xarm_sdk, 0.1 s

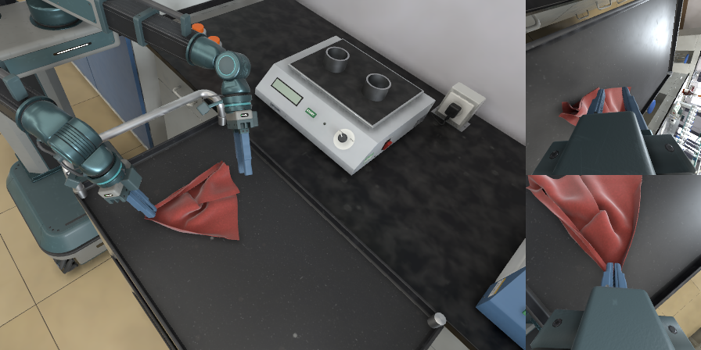R 721 56 877, 28 29 -91, 71 -70 0, 2. L 784 282 923, 62 -31 -72, 70 -21 69, 32. Camera 1148 -79 1580, -39 46 -79, 66 74 11
right.set_servo_cartesian([721.5, 56.5, 877.5, -179.8, -24.0, 45.3])
right.set_gripper_position(18)
left.set_servo_cartesian([783.7, 282.1, 922.9, 136.4, 4.8, 68.8])
left.set_gripper_position(340)

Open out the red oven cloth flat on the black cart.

right.set_servo_cartesian([721.4, 56.4, 877.3, -179.8, -24.1, 45.3])
right.set_gripper_position(0)
left.set_servo_cartesian([795.1, 276.3, 920.2, 137.4, -2.4, 64.3])
